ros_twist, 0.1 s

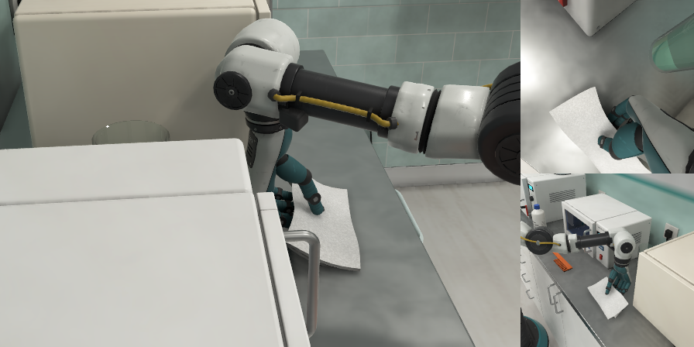R 443 -558 31, -67 -12 -73, 72 13 -68, 6, tips 15 37 124, 21 59 125, 4 57 125, -13 53 122, -27 55 109. Camera 598 287 565, -9 -87 -49, -99 11 0

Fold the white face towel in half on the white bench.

twist: {linear: {x: -0.001, y: 0.024, z: 0.006}, angular: {x: 0.00, y: 0.00, z: 0.00}}
gripper: {position: 0.000}
thumb: {thumb_x: 0.000, thumb_y: 0.000, thumb_z: 0.000}
index: {index_x: 0.000, index_y: 0.000, index_z: 0.000}
middle: {middle_x: 0.000, middle_y: 0.000, middle_z: 0.000}
ring: {ring_x: 0.000, ring_y: 0.000, ring_z: 0.000}
little: {little_x: 0.000, little_y: 0.000, little_z: 0.000}
